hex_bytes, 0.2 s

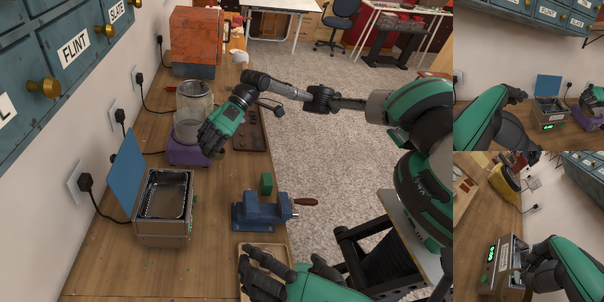R 0 468 525, -42 90 -8, -32 -23 -92, 0, tips 15 40 124, 21 56 125, 4 54 125, -12 50 122, -28 53 110. L 119 377 191, -18 59 79, 98 21 6, 96, tips 15 12 123, 21 -106 124, 4 -106 125, -13 -107 122, -28 -104 102. Camera 686, 6 66 75, 100 -8 0

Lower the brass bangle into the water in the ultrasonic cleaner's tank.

6DC9EB8AA8277D767CFFF800800800800800800800800800800800800800800800801800801800800800000800800800800800800800800800800800800800800800
